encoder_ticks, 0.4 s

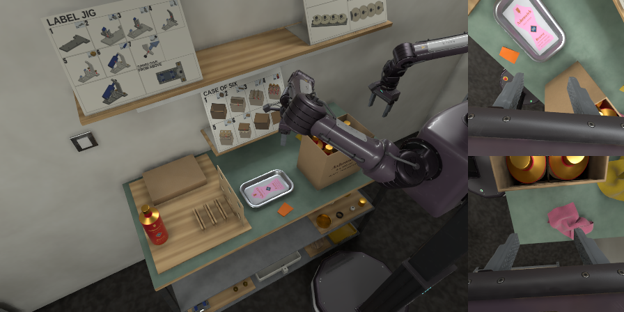R joints 125 39 -128 107 -68 21 -117, 476 -205 330, 0 1 -100, 100 0 0, 76. L joints 124 40 -133 94 -68 23 3, 527 263 330, 0 0 -100, 70 -72 0, 61. Torso joints 924. Base. Camera -182 824 1214, 61 -27 -75, -45 -89 -4
3466,2493,592,3268,1273,2285,720,76,3456,2506,536,3117,1270,2313,2083,61,924,0,0,2048

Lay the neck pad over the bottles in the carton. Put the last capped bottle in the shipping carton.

3466,2492,593,3268,1273,2285,722,76,3456,2507,536,3117,1271,2314,2082,61,924,0,51,2048
